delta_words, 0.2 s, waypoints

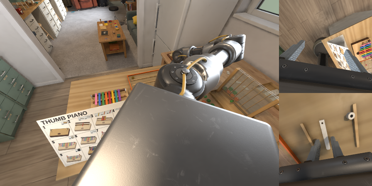R 244 647 569, 0 100 0, -98 0 -18, 29. L -569 223 58, 0 100 0, 41 0 91, 110. Head -66 52. Camera 1472, 0 79 62, 100 0 0

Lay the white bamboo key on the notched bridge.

R right 0 tipaway 0 L right 0 E501500
